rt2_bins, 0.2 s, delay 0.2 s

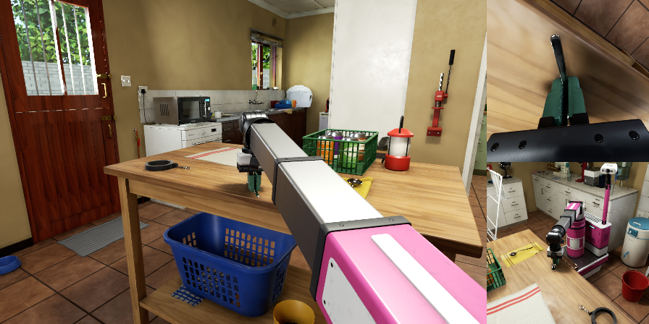R 609 633 914, 0 0 -100, -66 75 0, 6. Camera -114 213 1186, 82 52 -23, 53 -85 -1

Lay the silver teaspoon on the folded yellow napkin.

0 129 126 150 128 129 126 255
